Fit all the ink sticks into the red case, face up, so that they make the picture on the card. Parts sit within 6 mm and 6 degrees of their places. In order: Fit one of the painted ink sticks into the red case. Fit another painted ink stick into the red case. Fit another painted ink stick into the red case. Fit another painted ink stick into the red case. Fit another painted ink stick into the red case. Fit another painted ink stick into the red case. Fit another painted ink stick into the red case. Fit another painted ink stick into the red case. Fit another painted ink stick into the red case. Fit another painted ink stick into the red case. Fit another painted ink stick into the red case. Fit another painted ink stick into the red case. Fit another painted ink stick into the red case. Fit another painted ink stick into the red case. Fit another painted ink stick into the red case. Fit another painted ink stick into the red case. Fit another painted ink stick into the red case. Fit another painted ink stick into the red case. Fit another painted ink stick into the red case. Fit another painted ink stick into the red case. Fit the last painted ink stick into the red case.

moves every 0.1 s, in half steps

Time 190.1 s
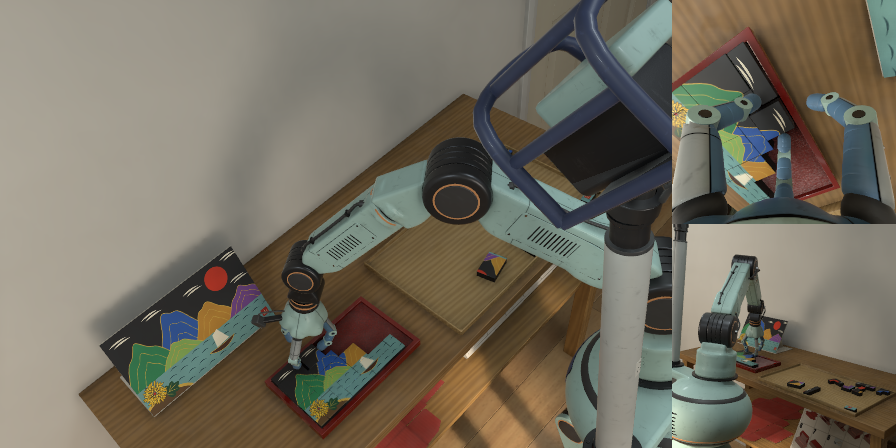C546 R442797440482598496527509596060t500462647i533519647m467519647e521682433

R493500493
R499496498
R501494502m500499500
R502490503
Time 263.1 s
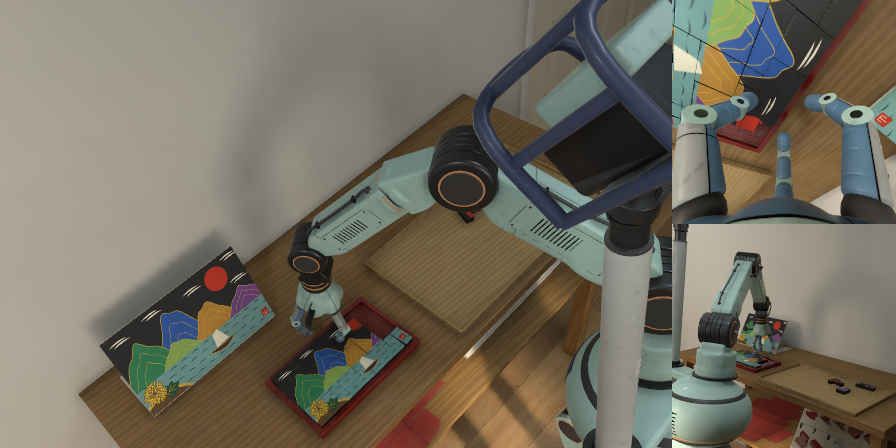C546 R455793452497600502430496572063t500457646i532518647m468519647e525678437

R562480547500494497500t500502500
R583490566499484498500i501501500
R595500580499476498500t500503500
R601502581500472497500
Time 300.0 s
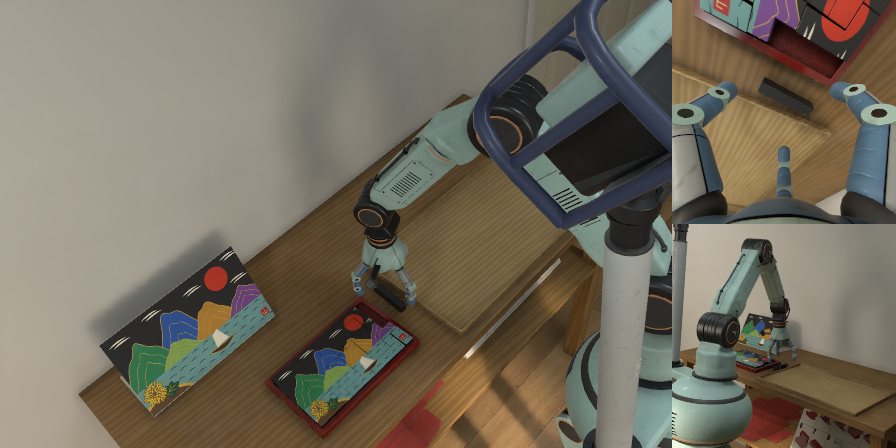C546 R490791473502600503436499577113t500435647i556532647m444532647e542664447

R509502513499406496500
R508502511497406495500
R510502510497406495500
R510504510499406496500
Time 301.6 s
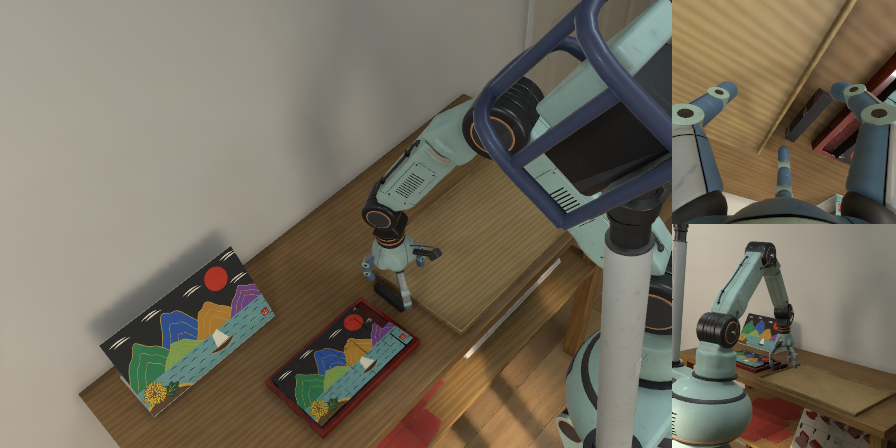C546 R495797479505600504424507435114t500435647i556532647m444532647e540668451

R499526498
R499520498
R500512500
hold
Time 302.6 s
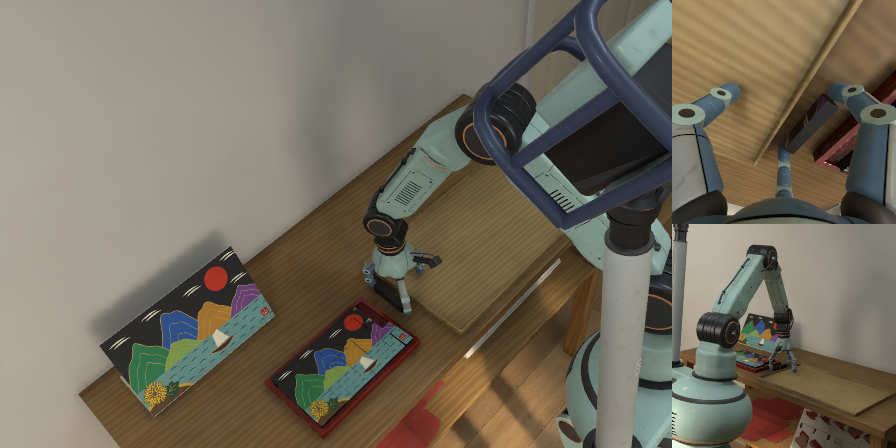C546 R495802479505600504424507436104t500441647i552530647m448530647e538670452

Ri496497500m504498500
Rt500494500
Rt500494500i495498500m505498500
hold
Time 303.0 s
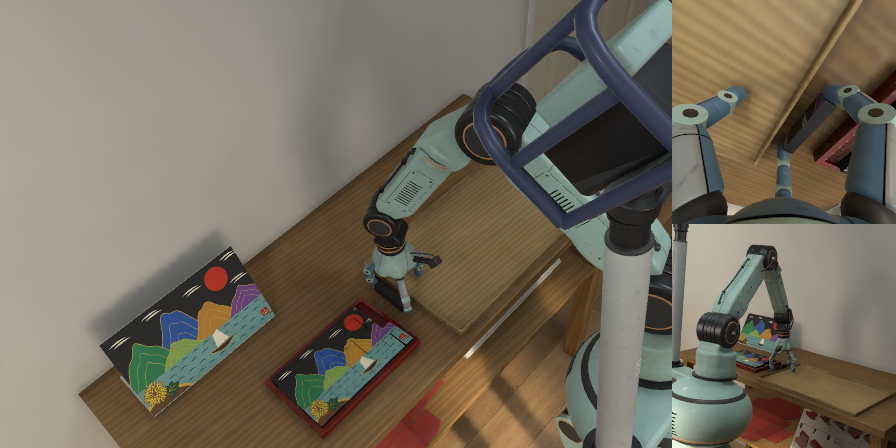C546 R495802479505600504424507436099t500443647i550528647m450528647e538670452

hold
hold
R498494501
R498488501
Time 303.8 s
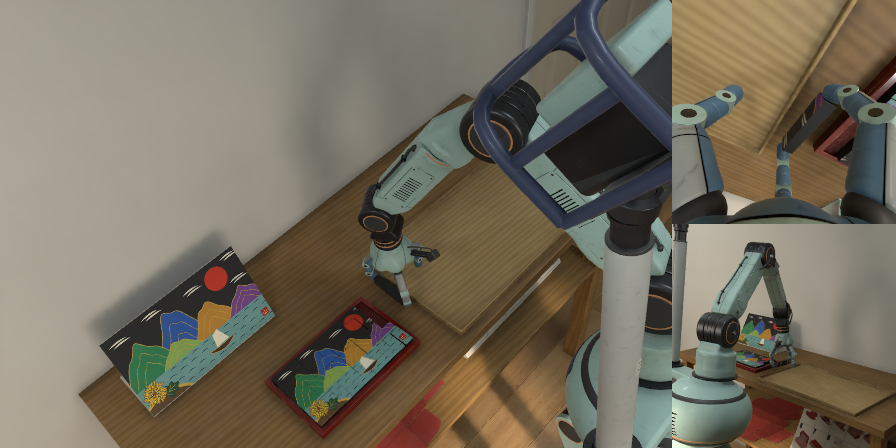C546 R495796480511599509424514436099t500442647i550527646m450527647e539668449

R514478510522500472500
R516486513522500472500
R519492516522500472500
R520494515524500471500
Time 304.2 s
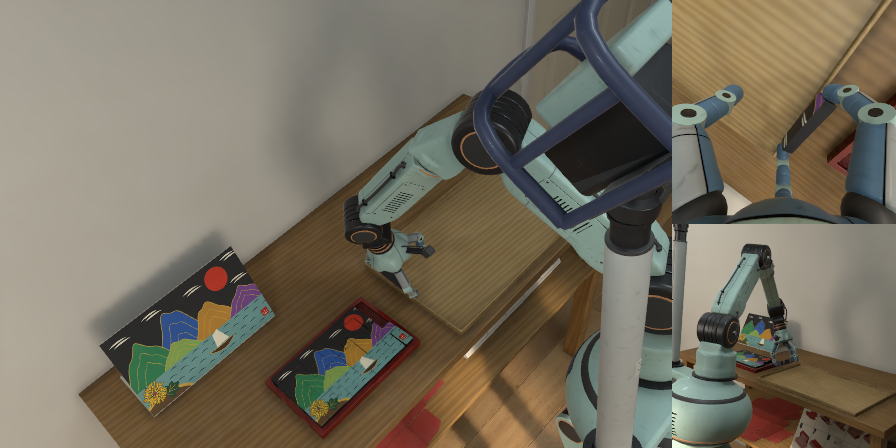C546 R499792482528593523429536440099t500442647i550527646m450527647e535670446

R519494513525500473500
R518494512523500474500
R518494512522500472500
R516496513524500471500
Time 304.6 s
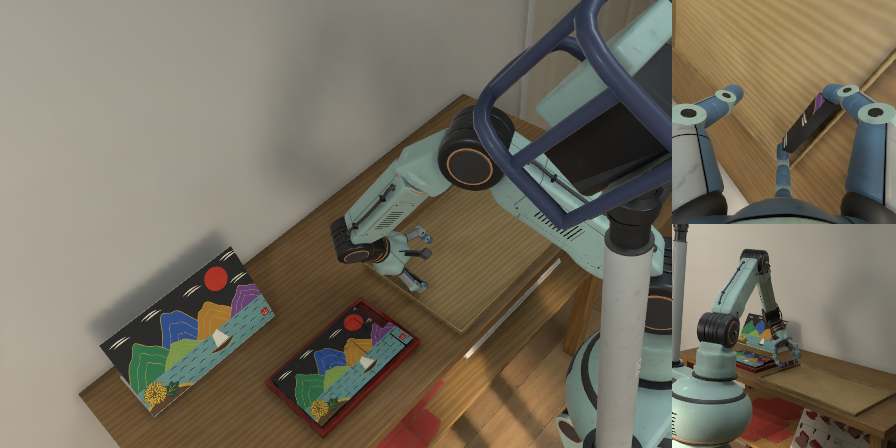C546 R504790486548578540440562449099t500442647i550527646m450527647e529676444

R516498516524500471500
R515500514522500472500
R515502511523500474500
R515506511522498475500
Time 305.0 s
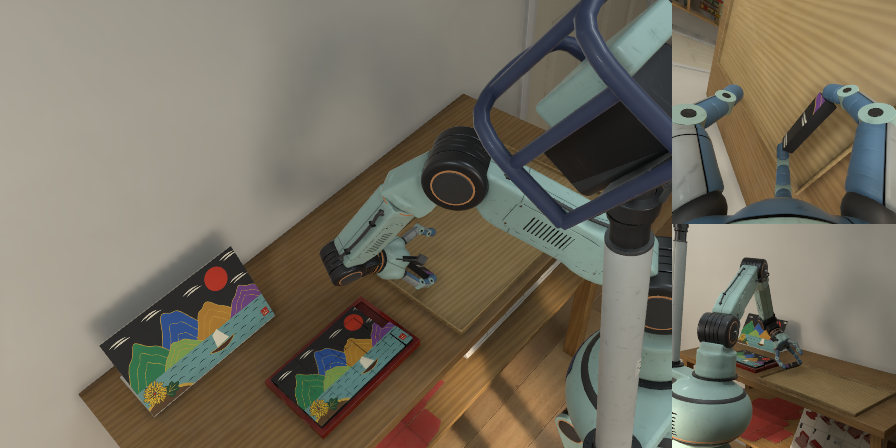C546 R507789489561561550453579460099t500442647i550527646m450527647e522685443

R514514512516498481500
R510522510511500488500
R506522505
R503518500
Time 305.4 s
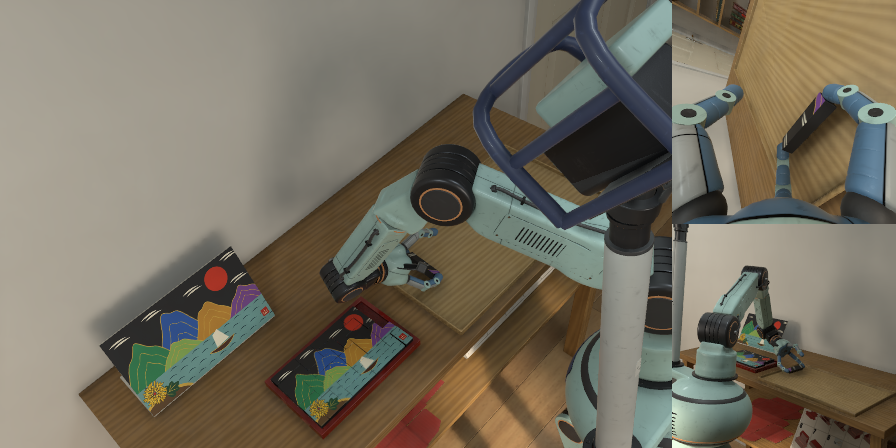C546 R510792492567548556464588469099t500442647i550527646m450527647e518693444

R502512499
R500508500
R498504501500500500500
hold
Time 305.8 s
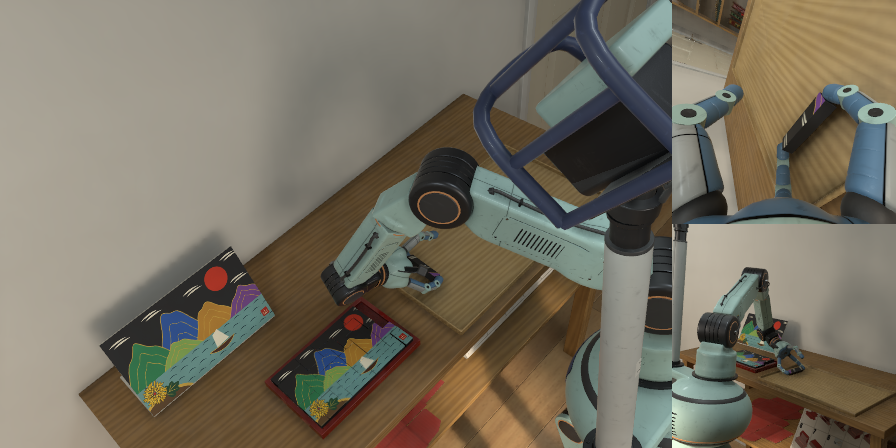C546 R510795492567547557464588469099t500442647i550527646m450527647e518695444

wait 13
Ri496499500m504500500
Rt500498500i499501500m501501500
Rt500496500i503504500m497504500
Rt500495500i505505500m495504500
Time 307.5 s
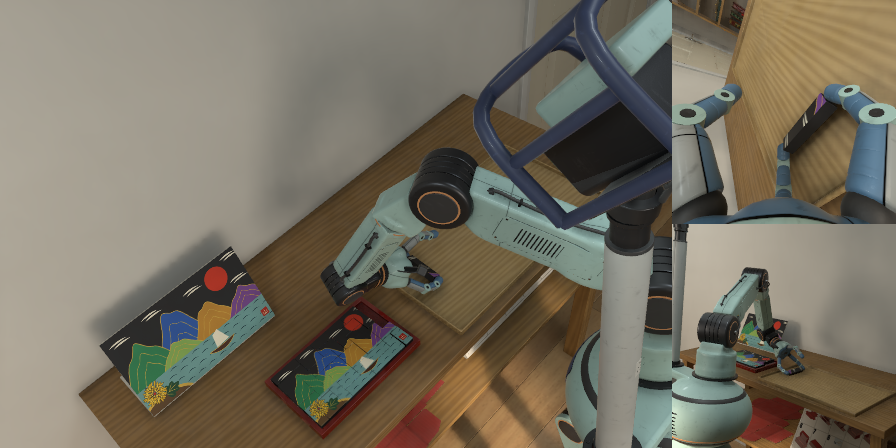C546 R510795492567547557464588469104t500439647i551529646m448529647e518695444

Ri505504500m495504500
Ri503502500m497502500
Rm499501500
hold
hold
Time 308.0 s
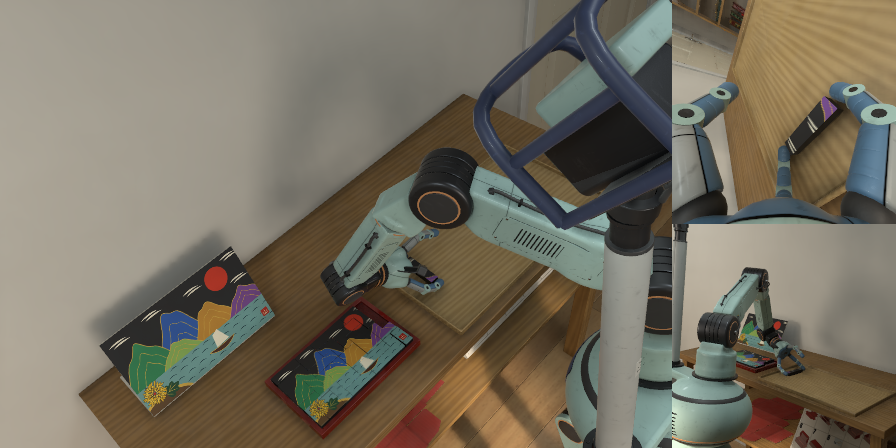C546 R510795492567548557464588469111t500437647i555532647m445532647e518695444

R503492500495500506500
R505484504487500516500
R507482507479500527500
R509484506472500534500
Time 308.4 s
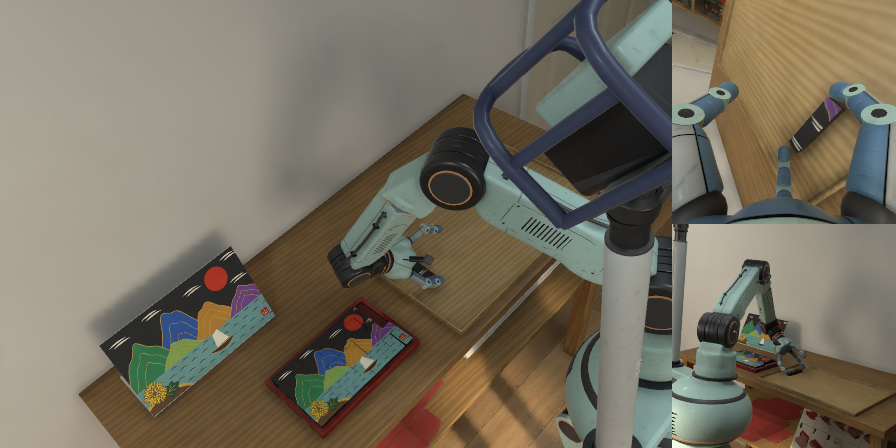C546 R511793493559563550452578460111t500437647i555532647m445532647e523686445

R508486504468500537500
R506490505466500538500
R502494503466500538500
R500496500468500537500
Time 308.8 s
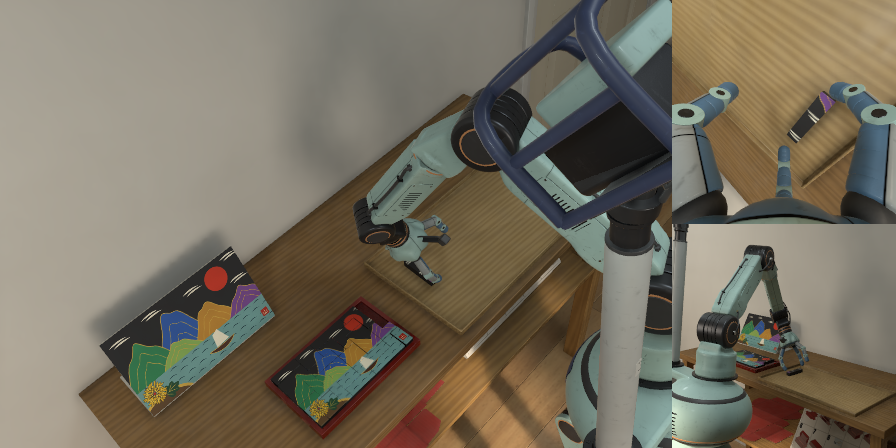C546 R511791493538587532434549443111t500436647i555532647m445532647e536671449

R497498500469502539500
R496500498467502540500
R496504498466500538500
R495504496469500536500
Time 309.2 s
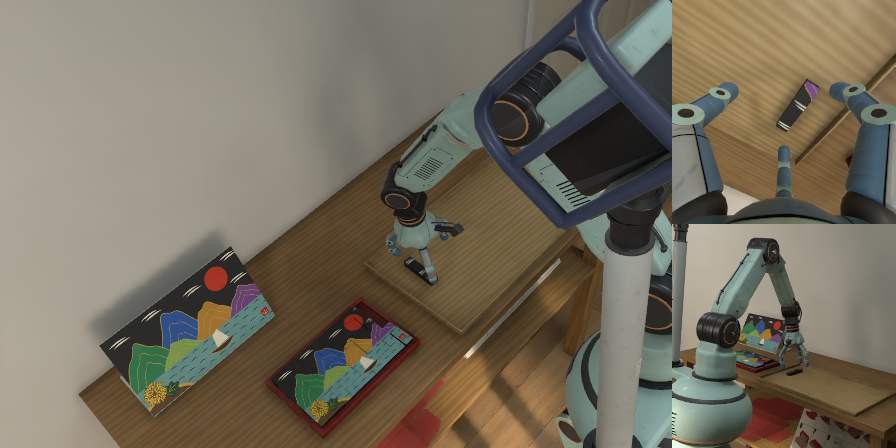C546 R510792491511599509424514436111t500436647i555532647m445532647e547663453

R494502495478500528500
R494500495487500516500
R495500496493500507500
hold
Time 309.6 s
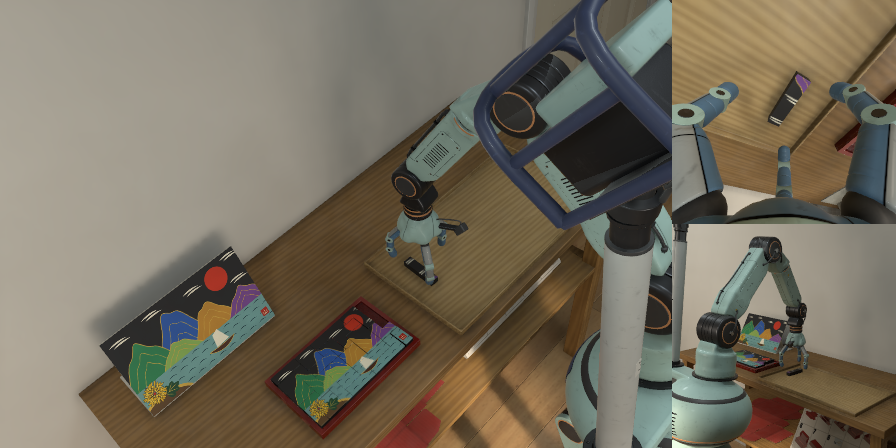C546 R508792490500600500424500436111t500436647i555532647m445532647e551662456

R500500500498500501500
hold
hold
R505506504
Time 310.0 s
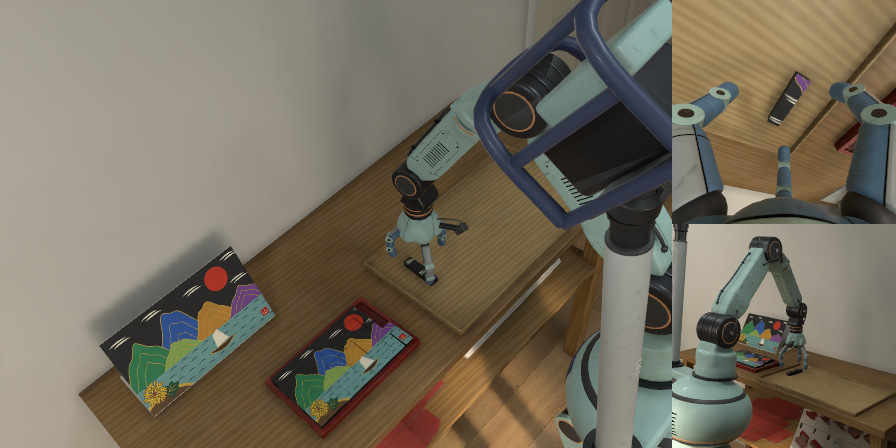C546 R508792490499600500424499435111t500436647i555532647m445532647e551662456

R511510509
R520514515
R523518518
R516514513
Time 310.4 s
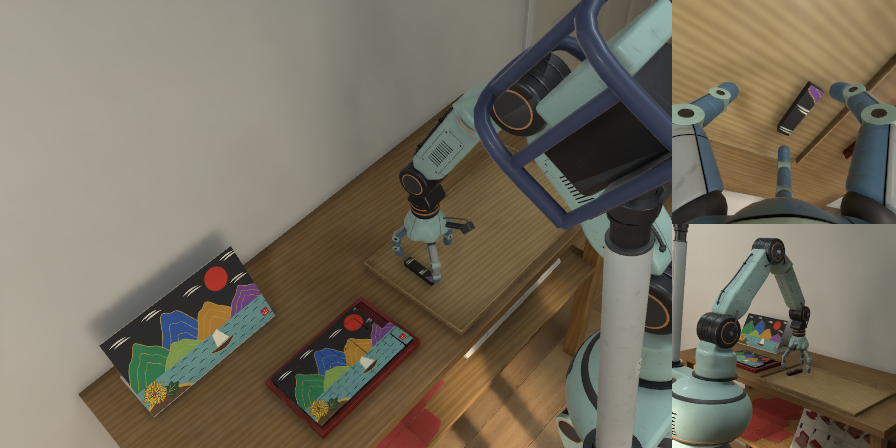C546 R512796494500600499424499436111t500436647i555532647m445532647e551663458

R510508508
hold
R501500502
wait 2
R498510501
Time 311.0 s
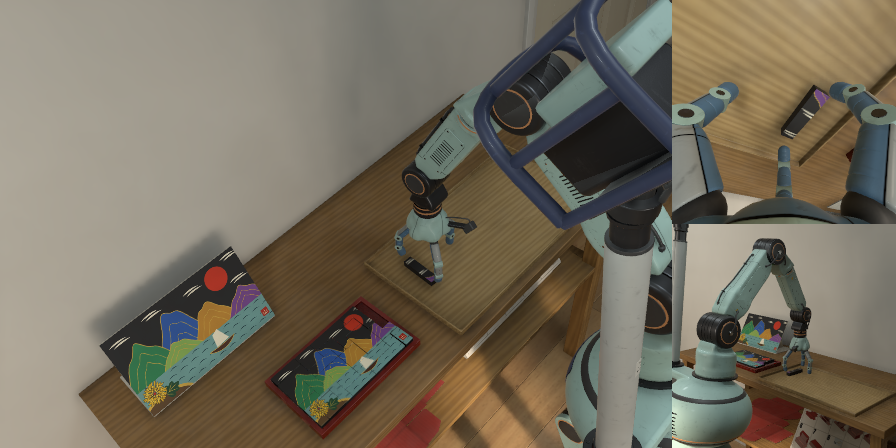C546 R513796494500600500424499436111t500436647i555532647m445532647e552664459

R497520500
R498522501
R500518500
R500512500
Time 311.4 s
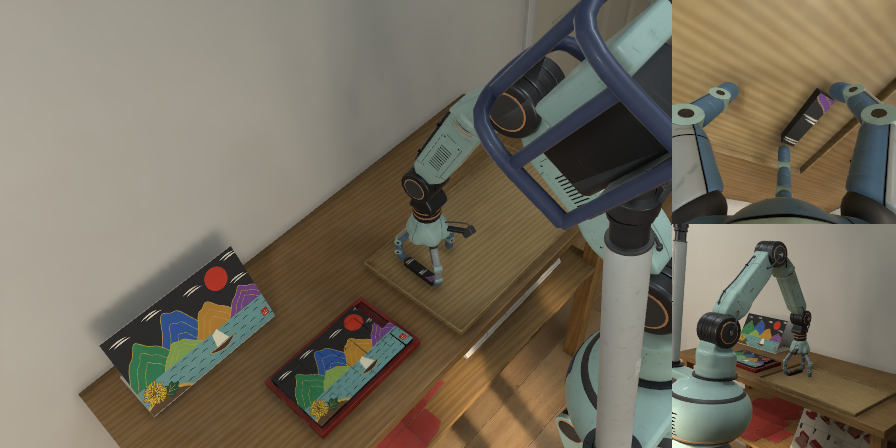C546 R513800495500600499424499436111t500436647i555532647m445532647e550666461

R500508500
hold
hold
hold
Rt500512500i490494500m510494500
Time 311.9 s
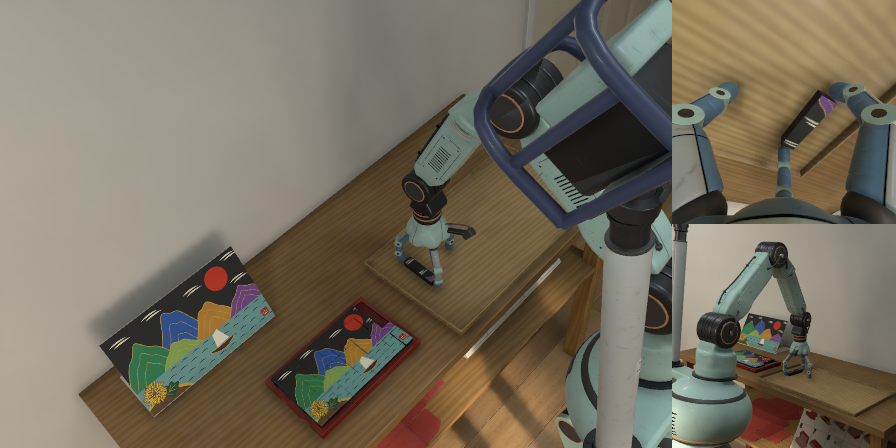C546 R513801495500600500424499436111t500437647i555532647m445532647e549667461

R500500500502498499500t500504500i496498500m504498500
Rt500504500i495497500m504497500
R500498500500500500500t500505500i500501500m499501500
Rt500498500i496498500m504498500
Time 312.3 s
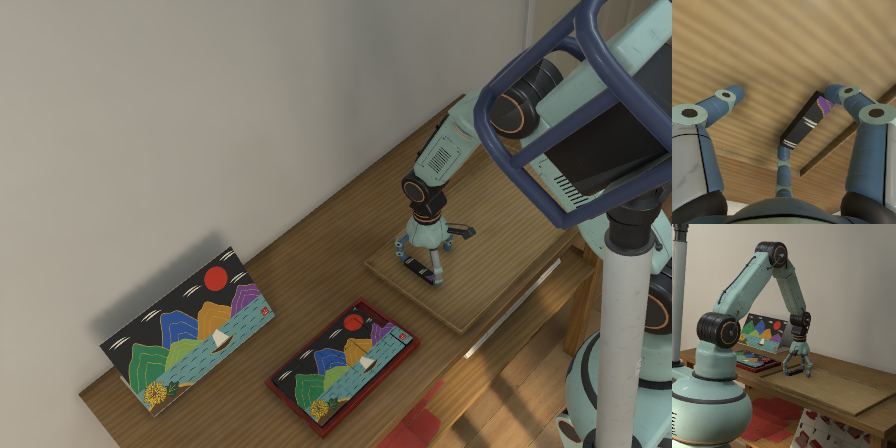C546 R513801495500600500424500435100t500443647i551529647m449529647e549667461

R500500500t500499500i495497500m506497500
Rt500498500i493496500m507496500
Rt500501500
Rm506498500
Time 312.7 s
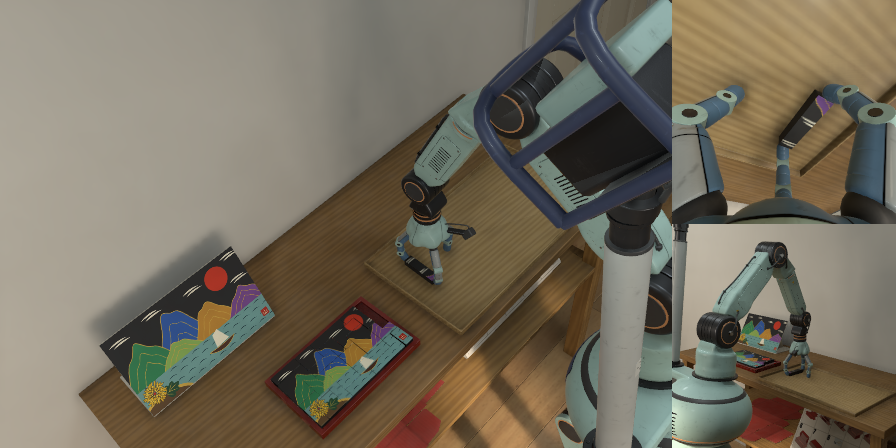C546 R513801495500600500424500435098t500443647i550527646m450527647e549667461

R500494500
R500484500
R495468493
R485448486
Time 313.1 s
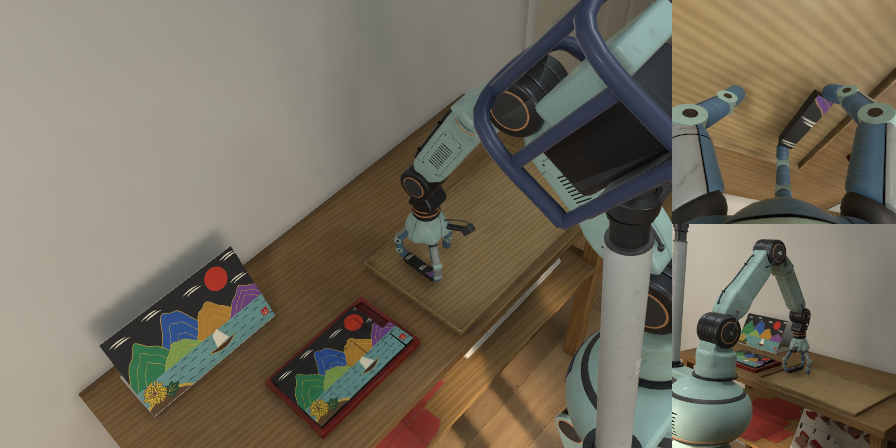C546 R513798494500600500424500435097t500444647i550526646m450526647e551665459

R464448466500498500500
R439466440500496500500
R422484427500496500500
R422494427499496498500
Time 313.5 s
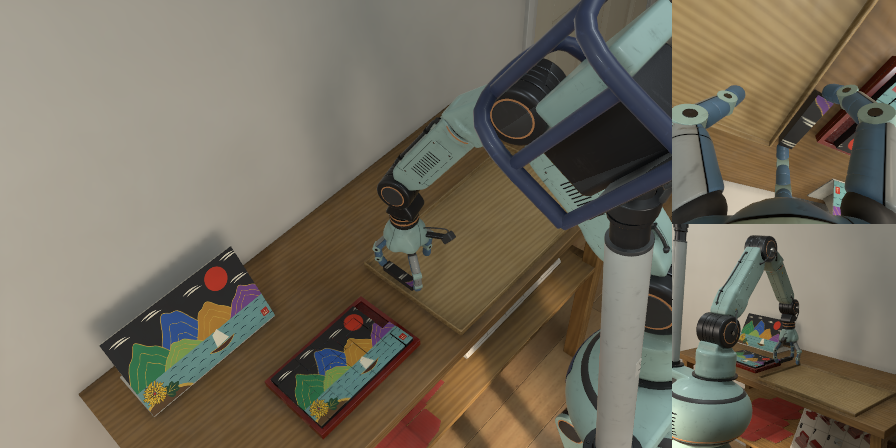C546 R499790481500600501426501433097t500444647i550526646m450526646e548661451

R430500434497496500500
R439504445498496501500
R449510455
R460516464500498503500
